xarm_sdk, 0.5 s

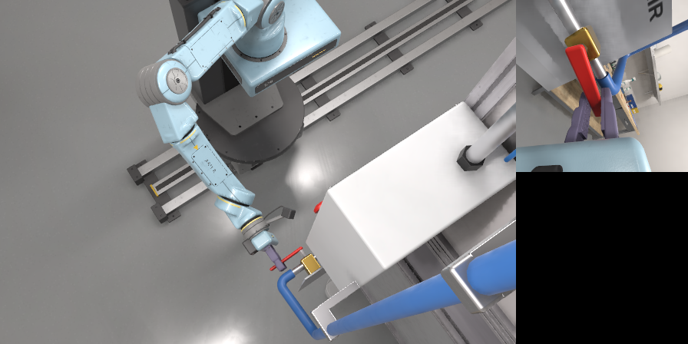R 658 -334 983, 100 1 0, 0 -24 97, 15. Camera 797 -489 2297, -26 17 -95, 55 84 0
arm.set_servo_cartesian([658.2, -334.2, 983.4, 90.0, -14.1, 90.8])
arm.set_gripper_position(181)

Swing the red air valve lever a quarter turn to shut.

arm.set_servo_cartesian([658.6, -329.5, 961.2, 89.9, -35.4, 90.7])
arm.set_gripper_position(0)
